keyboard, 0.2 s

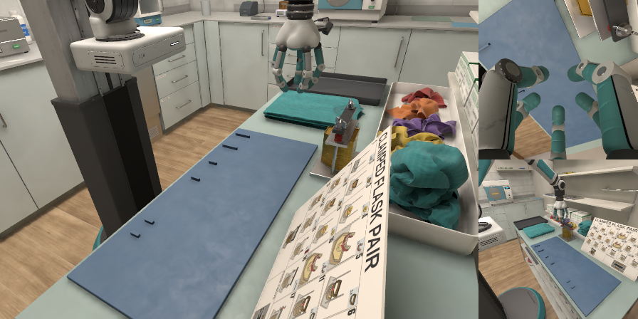R 132 235 709, 0 100 0, -35 0 -94, 47, tips 0 -32 147, 30 -10 147, 18 26 147, -18 26 147, -31 -10 147. Base. Camera 496, -2 54 84, 100 4 0

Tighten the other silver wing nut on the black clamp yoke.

esc
